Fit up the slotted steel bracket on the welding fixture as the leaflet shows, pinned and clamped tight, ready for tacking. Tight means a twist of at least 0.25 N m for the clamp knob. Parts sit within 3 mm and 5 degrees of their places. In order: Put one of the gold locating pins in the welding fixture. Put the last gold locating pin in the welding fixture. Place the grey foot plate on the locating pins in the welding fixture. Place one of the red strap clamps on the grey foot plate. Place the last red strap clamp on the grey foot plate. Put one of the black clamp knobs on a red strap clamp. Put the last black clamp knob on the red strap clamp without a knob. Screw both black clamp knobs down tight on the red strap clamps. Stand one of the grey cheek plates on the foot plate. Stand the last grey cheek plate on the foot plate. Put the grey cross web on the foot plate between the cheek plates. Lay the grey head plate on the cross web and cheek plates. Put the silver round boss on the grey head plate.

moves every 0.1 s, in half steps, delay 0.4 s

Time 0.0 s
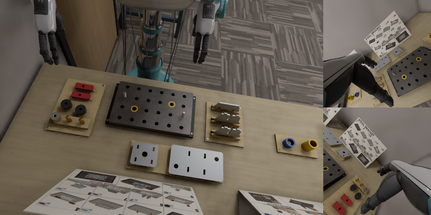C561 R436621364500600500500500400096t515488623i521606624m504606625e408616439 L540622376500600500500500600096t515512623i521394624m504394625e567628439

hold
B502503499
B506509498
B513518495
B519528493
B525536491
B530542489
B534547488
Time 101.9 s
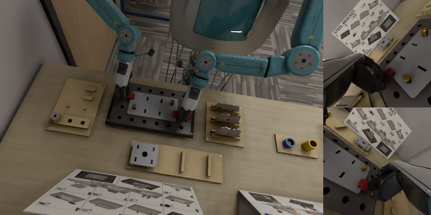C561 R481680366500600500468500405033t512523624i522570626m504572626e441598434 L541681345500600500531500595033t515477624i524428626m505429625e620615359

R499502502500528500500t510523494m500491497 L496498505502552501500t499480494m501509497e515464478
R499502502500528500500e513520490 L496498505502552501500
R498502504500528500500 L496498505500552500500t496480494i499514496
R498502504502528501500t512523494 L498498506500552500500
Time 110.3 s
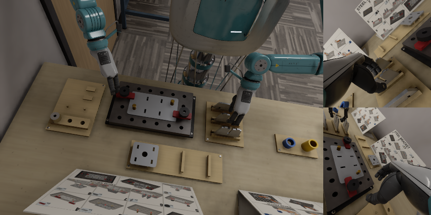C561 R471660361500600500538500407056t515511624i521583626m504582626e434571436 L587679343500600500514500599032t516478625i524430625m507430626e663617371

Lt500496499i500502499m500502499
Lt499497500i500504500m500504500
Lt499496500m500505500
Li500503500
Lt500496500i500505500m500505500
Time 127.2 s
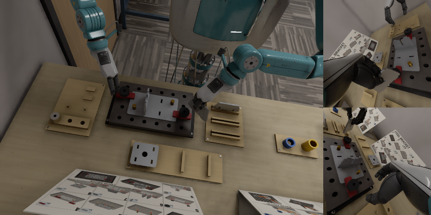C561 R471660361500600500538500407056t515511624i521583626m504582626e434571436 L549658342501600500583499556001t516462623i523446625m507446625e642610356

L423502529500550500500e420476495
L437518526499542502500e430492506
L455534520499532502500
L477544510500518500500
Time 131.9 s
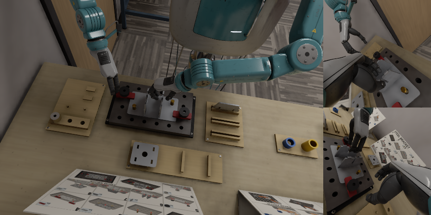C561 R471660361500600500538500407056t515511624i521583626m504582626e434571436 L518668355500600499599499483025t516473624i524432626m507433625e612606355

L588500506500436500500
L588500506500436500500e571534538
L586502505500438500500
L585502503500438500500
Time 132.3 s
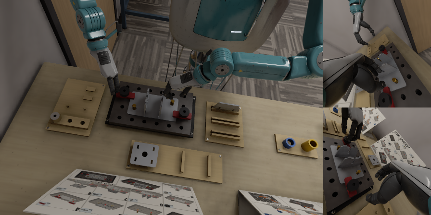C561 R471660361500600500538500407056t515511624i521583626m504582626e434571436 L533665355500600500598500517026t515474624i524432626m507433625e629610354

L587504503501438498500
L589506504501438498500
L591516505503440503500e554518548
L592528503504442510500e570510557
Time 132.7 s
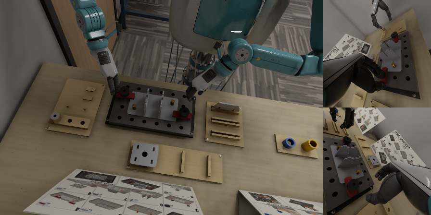C561 R471660361500600500538500407056t515511624i521583626m504582626e434570436 L551665356499600500581501559026t515474624i524432626m507433625e645617362

L589540504506450518500e576500562
L577544508507460520500
L558538507505472519500
L540528503505480515500
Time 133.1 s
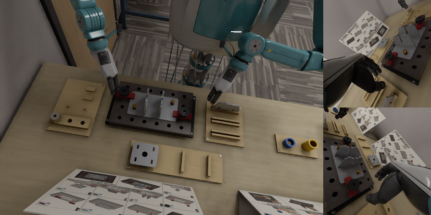C561 R471660361500600500538500407056t515511624i521583626m504582626e434571436 L570666357498600500548501588026t515474624i524432626m507433625e656622373

L523520501503488510500
hold
L502504501502498501500
hold
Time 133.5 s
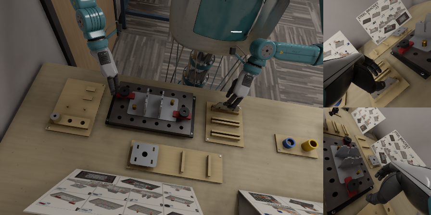C561 R471660361500600500538500407056t515511624i521583626m504582626e434571436 L585674358484599502519501598026t515474624i524432626m507433625e671622385

hold
hold
hold
hold
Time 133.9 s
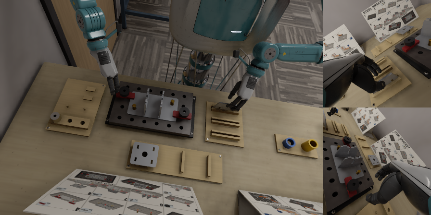C561 R471660361500600500538500407056t515511624i521583626m504582626e434571436 L588676358479598503513500599026t515474624i524432626m507433625e675621388

L501516498
L501532498499502502500
L500536500
L500528500
L500516500
L500506500
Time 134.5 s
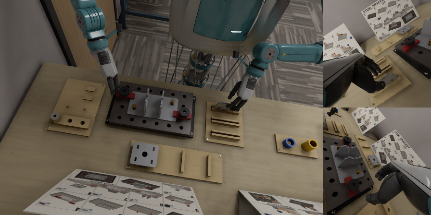C561 R471660361500600500538500407056t515511624i521583626m504582626e434571436 L588678358479598503513500599026t515474624i524432626m507433625e674621388

hold
hold
Lt500498500i500504499m500502500
Lt500496500i500506499m500505500
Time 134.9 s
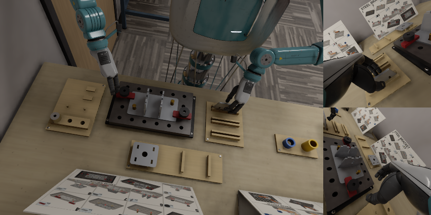C561 R471660361500600500538500407056t515511624i521583626m504582626e434571436 L588683358478598503514500599026t515474624i524432626m507433625e674622389

Li500505500
Lt500497500i500504500m500505500
Lt500497500i500504500m500505500
Lt500497500i500504500m500505500
Lt500497500i500504500m500505500
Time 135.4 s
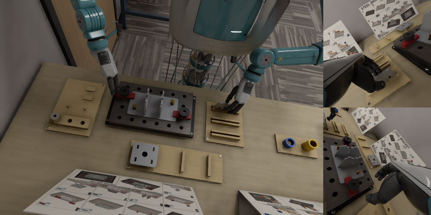C561 R471660361500600500538500407056t515511624i521583626m504582626e434571436 L588684358478598503514500599021t515472624i524436625m507435625e674622389

Lt500497500i500504500m500505500
Lt500497500i500505500m500505500
Lt500497500i500505500m500505500
Lt500496501i500505500m499500500
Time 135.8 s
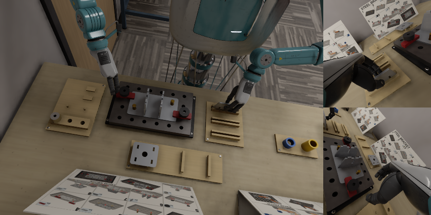C561 R471660361500600500538500407056t515511624i521583626m504582626e434571436 L588684358478598503514500599012t515468624i524441625m507442625e674622389

Lt500498500i500501500m499502499
Lt501493497i499502498m499504497
Lt501489495i498505497m499507496
Lt501488495i498506497
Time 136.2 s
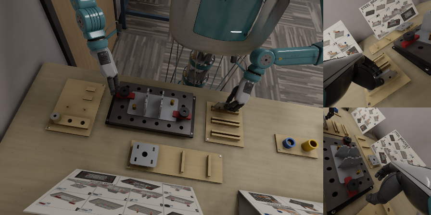C561 R471660361500600500538500407056t515511624i521583626m504582626e434571436 L588684358478598503514500599004t515465624i524446626m507446626e674622389

Lm500507497
L501496498
L501482498
L502464496t501489497e507486488
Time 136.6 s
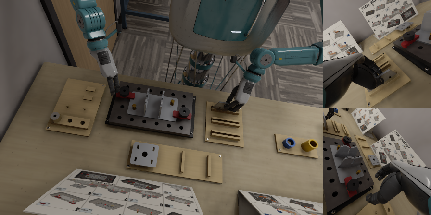C561 R471660361500600500538500407056t515511624i521583626m504582626e434571436 L588684358478598503514500599002t515464624i524447625m506447625e674622389

L501454498e508484486
L501452503e507488488
L499466502
L499484502
L498494499
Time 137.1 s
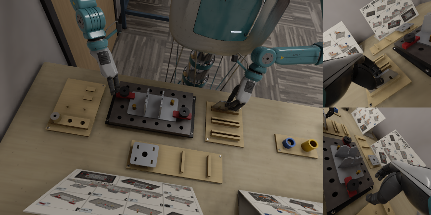C561 R471660361500600500538500407056t515511624i521583626m504582626e434570436 L588680357478598503514500599002t515464624i523447625m507447625e675621388

hold
hold
hold
hold
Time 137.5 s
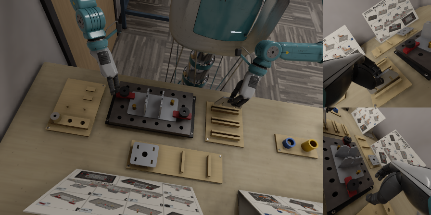C561 R471660361500600500538500407056t515511624i521583626m504582626e434571436 L588674358478598503514500599002t515464624i523447625m507447625e676619387

L492474499
L477450499
L445442497
L417450496e412534457
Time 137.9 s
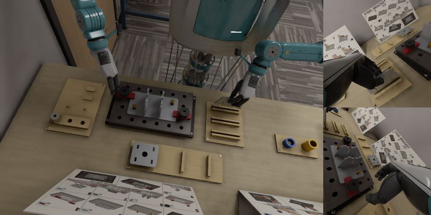C561 R471660361500600500538500407056t515511624i521583626m504582626e434571436 L588673358478598503514500599002t515464624i523447625m507447625e675620387

L398460495499500497500e389538454
L391468492e378532461
L389472491e377522467
L392472490e381512473
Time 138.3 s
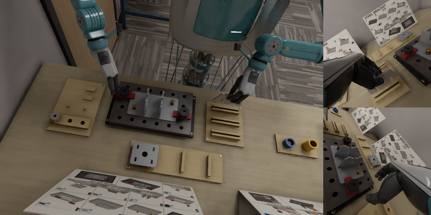C561 R471660361500600500538500407056t515511624i521583626m504582626e434571436 L583666357478598503514500599002t515464624i523447625m507447625e670622383

L397476492e387504480
L401482494500498500500e395498487
L406488498e403494495
L409492501e412488498
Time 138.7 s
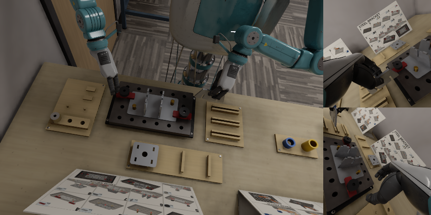C561 R471660361500600500538500407056t515511624i521583626m504582626e434571436 L561659356480598503514500599002t515464624i523447625m507447625e646628375

L413494501e421476487
L418498501e426462476
L420500500e429454473
L422500500e430452482
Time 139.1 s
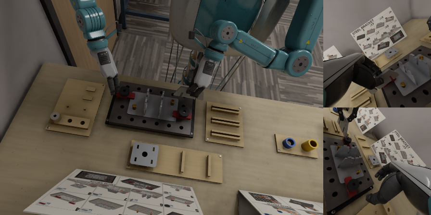C561 R471660361500600500538500407056t515511624i521583626m504582626e434571436 L540655355480598503513500599002t515464624i523447625m507447625e623628372

L432500502e439464496
L445498501t501488496i499504499e451478508
L465498501e471490508
L483498499
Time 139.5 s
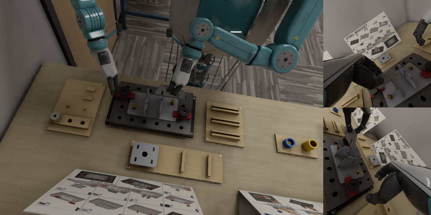C561 R471660361500600500538500407056t515511624i521583626m504582626e434571436 L522655355480598502513500599002t515464624i523447625m507447625e607621369

hold
hold
hold
hold
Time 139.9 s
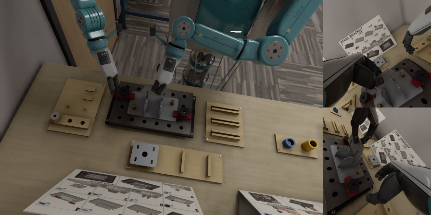C561 R471660361500600500538500407056t515511624i521583626m504582626e434571436 L510655355480598502513500599002t515464624i523447625m507447625e596616369

hold
L499510497501504498500
L500518494500508496500
L502516494
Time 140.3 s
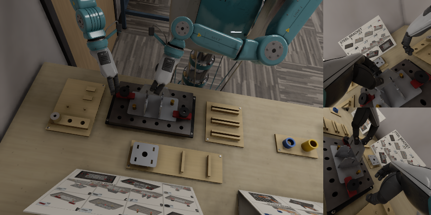C561 R471660361500600500538500407056t515511624i521583626m504582626e434571436 L510655355480598502513500599002t515464624i523447625m507447625e595615369

L501508498500504500500
L497518501500502500500
L497534501
L499538502
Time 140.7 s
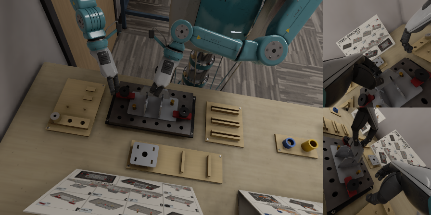C561 R471660361500600500538500407056t515511624i521583626m504582626e434571436 L510658354482598503516500599002t515464624i523447625m507447625e596616369

L499534502
L500528500
L500524500
L500526500
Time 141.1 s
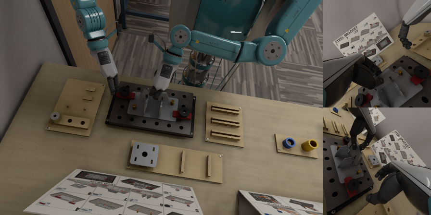C561 R471660361500600500538500407056t515511624i521583626m504582626e434571436 L509663354482598503517500598002t515464624i523447625m507447625e596617370

L502530501e500502506
L502532501e500502504
L502528501e498498499
L502518501e499498497
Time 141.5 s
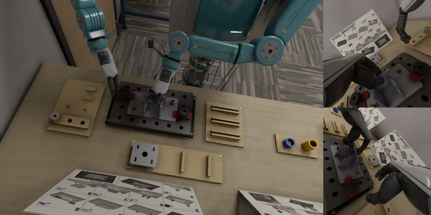C561 R471660361500600500538500407056t515511624i521583626m504582626e434571436 L509669355482598503517500598002t515464624i523447625m507448625e596619372

hold
hold
hold
hold
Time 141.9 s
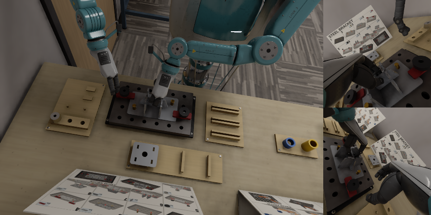C561 R471660361500600500538500407056t515511624i521583626m504582626e434571436 L510676355482598503517500598002t515464624i523447625m507448625e596619373

R509502478500506500500t500495501i500505500m500506500 L500500500t500494498i500503499m499503499
R519506454500514500500t500489501i500511500m500511500 Lt500499500i500500501m500501500
R528508427500522500500t500485500i500515500m500515500 Lt500501500i500499500m500499500
R533508410500528500500t500484499i500513500m500517500 Lt500502500i499498500m500498500
R540506398500534500500t500487498i500509499m500513499 Li500497499m500498499
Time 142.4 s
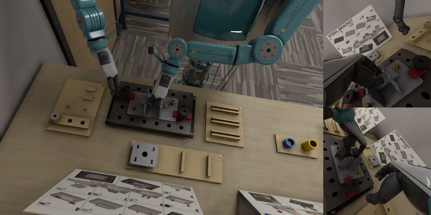C561 R471660361500600500538500407056t515511624i521583626m504582626e434571436 L510676355482598503517500598002t515464624i523447625m507448625e596619373

R543504390500536500500i500507498 Lt500503500m500497500
R546512389499534502500 Lt500508500i500490500m500489500
R550524393499530502500m500501500 Lt500508500i500489500m500488500
R558544405499524502500e580574412 Lt500505500
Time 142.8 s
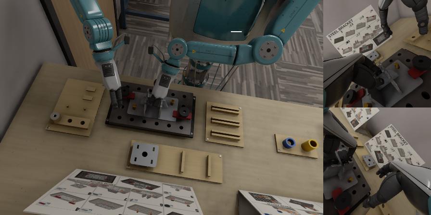C561 R476662348500600500524500403089t515495625i521599626m504599626e437587430 L510676355482598503517500598005t515466624i523445626m507446626e596619373

R565560416497518501500 L500496500
R566568428497514501500 L500474500
R564566438497510501500 L499448502
R552554452499506502500 L504432502
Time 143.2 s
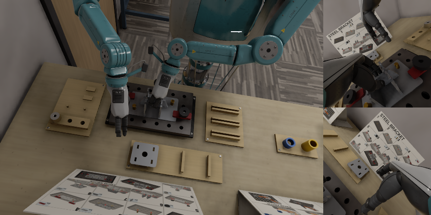C561 R485664325501600501501501400096t515488623i521602625m504606625e449609413 L510676355482598503517500598021t515472624i523436625m507436625e596619373

R536542470499504502500 L511430500500504500500e510478471
R519524484 L538446498497516497500
R510512496498502499500 L571464497494526493500
R505504498 L598476493493534491500
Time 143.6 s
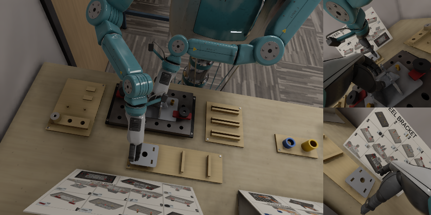C561 R499677309501600501489501401096t515488623i521603625m504606625e467620398 L510671355482598503518500598027t515474624i523433625m507433625e596618372

L610480491494540489500e616482448
L612486490494542489500e623470453
L612492492496542490500e627464466
L612494490496542490500e628458477
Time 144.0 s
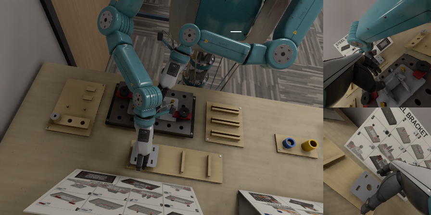C561 R504683305500600501487501401096t515488623i521603625m504606625e474622394 L517659355484599502527502596027t515474624i523433625m507433625e605615364

L611490487497542490500e627452485
L600488489497538490500e613448494
L583484493499532491500
L561488499500524494500
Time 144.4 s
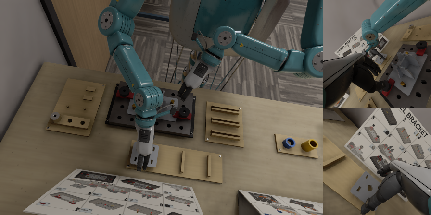C561 R504683305500600500487500401096t515488623i521603625m504606625e475622394 L540656353491600501554504584027t515474624i523433625m507433625e630611355

L542496502500516496500
L524502499502508496500
L512502498
L503502499
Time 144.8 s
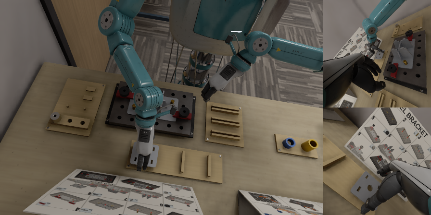C561 R504683305500600500487500401096t515488623i521603625m504606625e475622394 L561653351498600500575502567027t515474624i523433625m507433625e653600354

L500500500500500500500
hold
hold
hold
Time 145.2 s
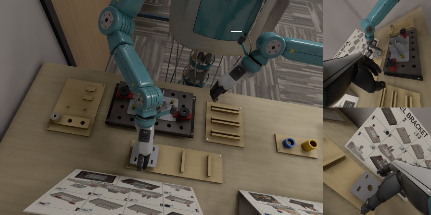C561 R504683305500600500487500401096t515488623i521603625m504606625e475622394 L567653351500600500579500561027t515474624i523433625m507433625e660597355

R500518500
R500534500
R502540501
R503534499
R502522501
hold
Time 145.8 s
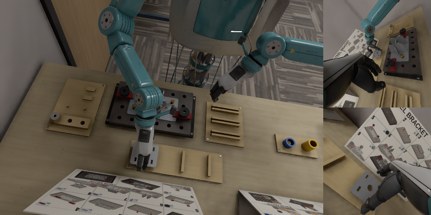C561 R504684305500600500487500401096t515488623i521603625m504606625e475623394 L567653351500600500579500561027t515474624i523433625m507433625e660597355

hold
hold
Rt500505501i500496500m500494500
Rt500511501i500490500m500488500
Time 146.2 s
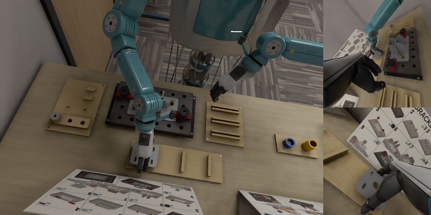C561 R504691305500600501487501401096t515488623i521603625m504606625e478624393 L567653351500600500579500561027t515474624i523433625m507433625e660597355

Rt500513501m500488500
Rt500513500i500506498m500488500
Rt500506501i500501500m500499500
Rt501520501i500489502m500495500
Rt501534499i499476502m500489500
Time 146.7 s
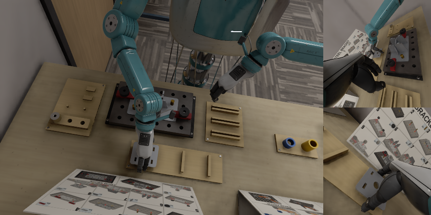C561 R504691305500600500487500401090t515493624i521597627m504600625e478624394 L567653351500600500579500561027t515474624i523433625m507433625e660597355

Rt501538497i499476501m500485499
Rt502539496i499475500m500484499
Rt502539495
R500490500
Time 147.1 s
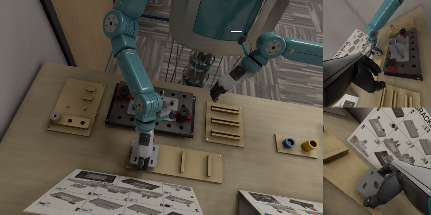C561 R504691305500600500487501401080t515501625i521596626m504595625e478624394 L567653351500600500579500561027t515474624i523433625m507433625e660597355

R500472500
R500456500
R500450500
R501460498
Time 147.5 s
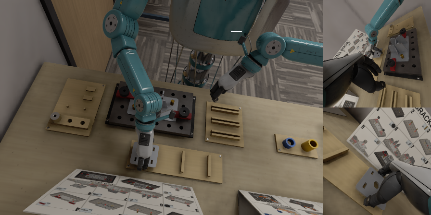C561 R504691305500600501487501401077t515502625i520594626m504593625e478624393 L567653351500600500579500561027t515474624i523433625m507433625e660597355

R501476498
R499488497
hold
hold
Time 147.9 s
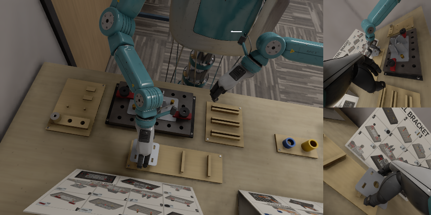C561 R504683305501600500487500401076t515503625i520595626m504592625e475623394 L567653351500600500579500561027t515474624i523433625m507433625e660597355

hold
hold
Rt500538495i500475500
hold
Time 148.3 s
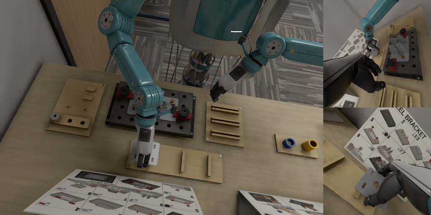C561 R504681305500600500487501401076t515503625i520595626m504592625e475622394 L567653351500600500579500561027t515474624i523433625m507433625e660597355

hold
R502472501499500502500
R504446502e480486496
R505426515e470482500
R509428536t504538496e466486514
R511444567e461494536
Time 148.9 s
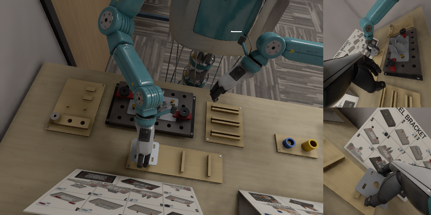C561 R504681305500600501487501401076t513503625i521594626m504592625e475622394 L567653351500600500579500561027t515474624i523433625m507433625e660597355

R512470596e457502556
R512490609e460504566
R512496609e466504568
R512500607e468500567
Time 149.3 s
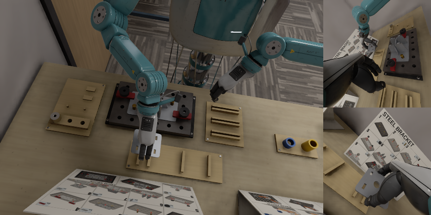C561 R506667309500600500487500401075t513503625i521594626m504592625e469620395 L567653351500600500579500561027t515474624i523433625m507433625e660597355

R512500607e470498563
R511502604e472494562
R510504597e478494558
R507508572t504539495m500490499e484494543 L500500500
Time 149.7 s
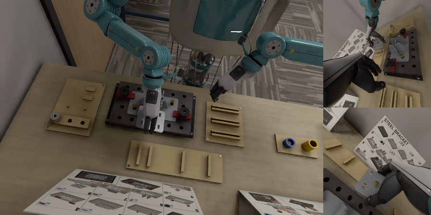C561 R508665331500600499487499401075t514502625i521594626m504591625e461620407 L567653351500600500579500561027t515474624i523433625m507433625e660597355

R503510545
R502508522
R501504509500500500500
R500502504
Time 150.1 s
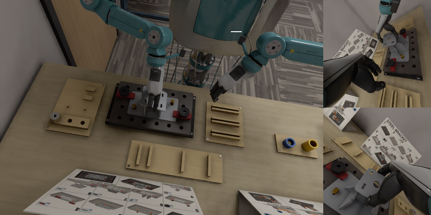C561 R510665352500600500487499401075t514502625i521594626m504590625e456619420 L567653351500600500579500561027t515474624i523433625m507433625e660597355

hold
hold
hold
hold
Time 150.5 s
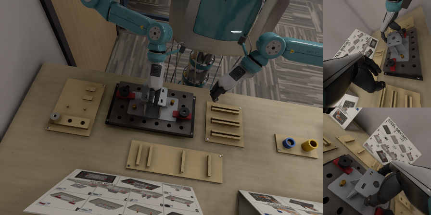C561 R511667356500600500487499401075t515503625i521594626m504590625e455619425 L567653351500600500579500561027t515474624i523433625m507433625e660597355

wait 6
R501498498501500492500
R501498498502502484500
R497498497501502477500
R497498497502502473500t503538495i498474500m501490499
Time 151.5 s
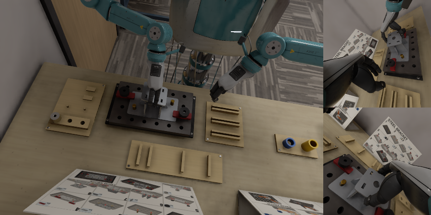C561 R511667356500600500487500401075t515503625i521594626m504590625e454619425 L567653351500600500579500561027t515474624i523433625m507433625e660597355

R497496497503502477500
R497494497501502483500
hold
R500498500500500496500
